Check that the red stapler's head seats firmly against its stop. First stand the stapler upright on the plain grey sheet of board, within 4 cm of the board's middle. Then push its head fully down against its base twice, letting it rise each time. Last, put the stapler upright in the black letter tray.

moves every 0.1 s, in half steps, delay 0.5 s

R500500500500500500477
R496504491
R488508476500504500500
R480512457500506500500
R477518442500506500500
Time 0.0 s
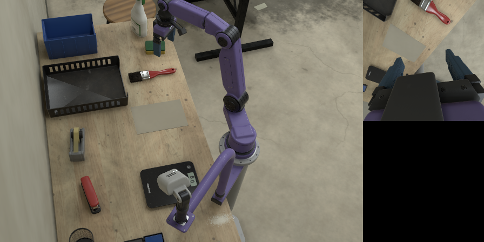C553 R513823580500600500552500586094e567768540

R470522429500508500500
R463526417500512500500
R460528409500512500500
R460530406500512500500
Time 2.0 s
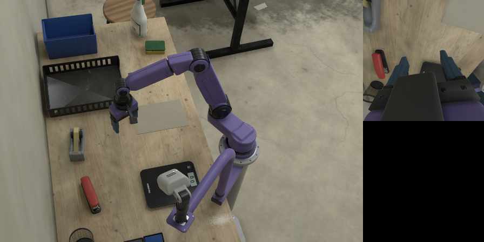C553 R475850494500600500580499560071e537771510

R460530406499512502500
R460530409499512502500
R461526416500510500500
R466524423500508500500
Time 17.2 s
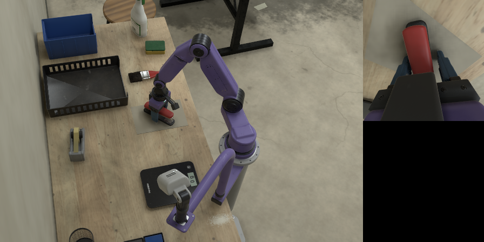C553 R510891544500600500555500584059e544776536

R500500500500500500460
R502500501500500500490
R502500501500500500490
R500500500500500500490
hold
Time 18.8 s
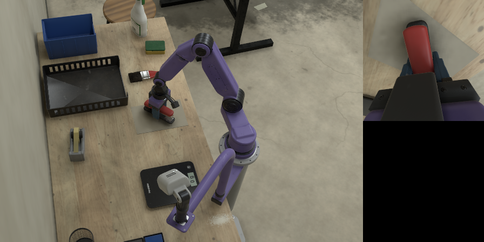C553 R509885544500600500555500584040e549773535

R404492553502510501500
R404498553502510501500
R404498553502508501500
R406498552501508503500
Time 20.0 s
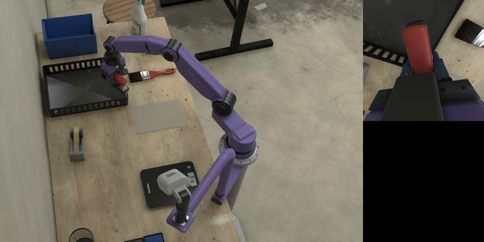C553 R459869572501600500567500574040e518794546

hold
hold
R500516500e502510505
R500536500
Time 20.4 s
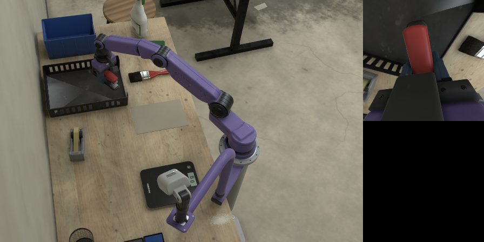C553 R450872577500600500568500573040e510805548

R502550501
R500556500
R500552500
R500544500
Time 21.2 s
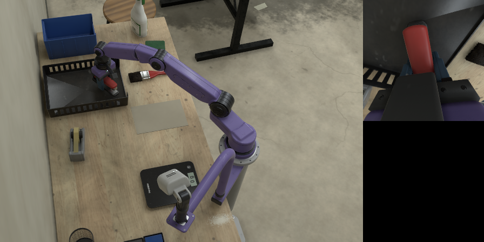C553 R450886577500600500568500573040e509811549

R500502500500500500520
hold
hold
hold
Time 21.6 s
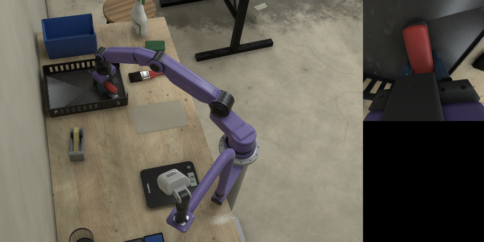C553 R450890577500600500568500573040e508813550

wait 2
R500496500
R500478500
R500458500
R500438500
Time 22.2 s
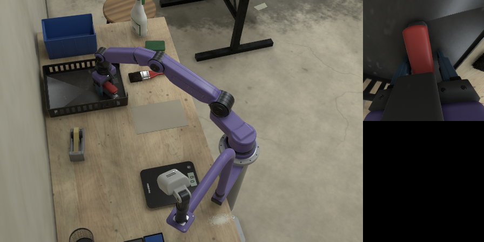C553 R450891577500600500568500573060e508813550

R503426499
R506422494
R511426488
R517438484
R520448484
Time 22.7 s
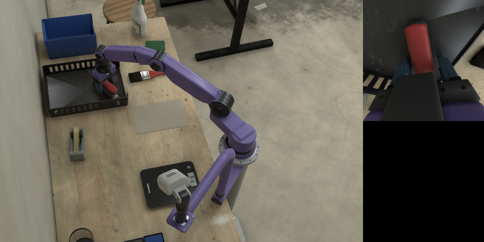C553 R450886577500600500568500573060e509811549

R517460484
R515470485
R509484491
hold
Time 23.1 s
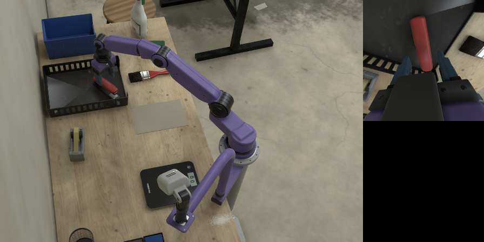C553 R452868575500600500568500573060e513800547

hold
hold
hold
hold
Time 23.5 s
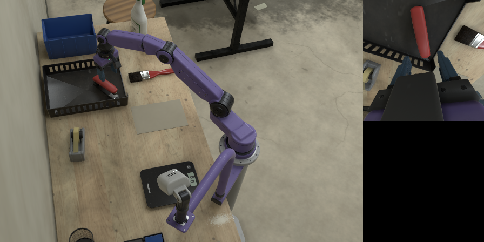C553 R455859572500600500568500573060e517794545

hold
hold
hold
hold
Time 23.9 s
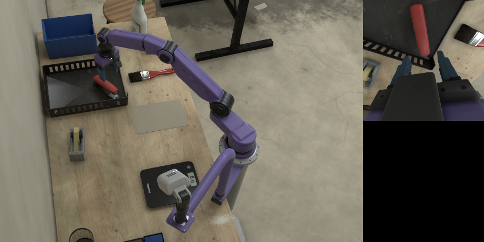C553 R455859572500600500568500573060e517794545

hold
hold
hold
hold
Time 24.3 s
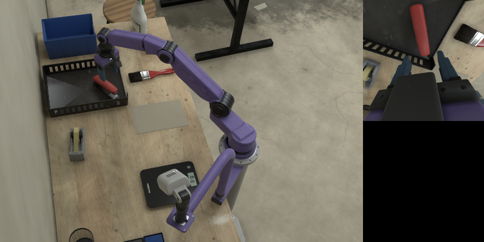C553 R455859572500600500568500573060e516794545

done
